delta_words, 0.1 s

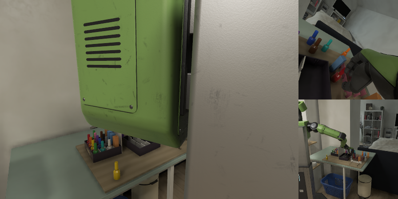R 25 385 942, 7 96 26, -16 -25 95, 23, tips 15 28 125, 23 66 125, 6 66 125, -10 40 66. Base. Camera 1310, 0 22 98, 100 0 0

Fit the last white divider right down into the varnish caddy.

R right 17 down 4 away 12 tipnear 2 ccw 8 tipright 5t500500500i500500500m500500500r500500500 B500500500
